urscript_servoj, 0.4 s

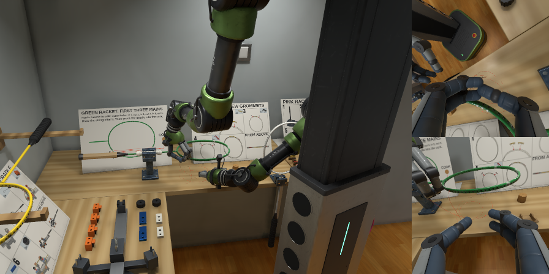R joints -70 5 45 -111 -45 -120, 406 79 882, 89 -24 -39, -28 -96 -5, 29, tips 0 -24 145, 12 22 146, -12 22 146. L joints -7 13 67 -15 -66 -136, 516 161 898, -30 -17 -94, 79 51 -35, 0, tips 0 4 129, 12 -4 130, -12 -5 130. Torso joints 845. Base. Camera -555 660 1561, 79 -45 -42, -49 -87 3
servoj([-1.2147, 0.0827, 0.7855, -1.9342, -0.7819, -2.1012]) # right
rq_move(197) # right
set_thumb([0.000, -0.024, 0.145]) # right
set_index([0.012, 0.022, 0.146]) # right
set_middle([-0.012, 0.022, 0.146]) # right
servoj([-0.1304, 0.2200, 1.1772, -0.2571, -1.1506, -2.3671]) # left
rq_move(255) # left
set_thumb([0.000, 0.004, 0.129]) # left
set_index([0.012, -0.004, 0.130]) # left
set_middle([-0.012, -0.005, 0.130]) # left
set_torso([0.845])
set_base([0.000, 0.000, 0.0000])

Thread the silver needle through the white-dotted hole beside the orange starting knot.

set_thumb([0.000, -0.024, 0.146]) # right
set_index([0.012, 0.022, 0.147]) # right
set_middle([-0.012, 0.022, 0.147]) # right
servoj([-0.1372, 0.2238, 1.1740, -0.2585, -1.1524, -2.3598]) # left
set_thumb([0.000, 0.002, 0.128]) # left
set_index([0.012, -0.002, 0.129]) # left
set_middle([-0.012, -0.002, 0.129]) # left
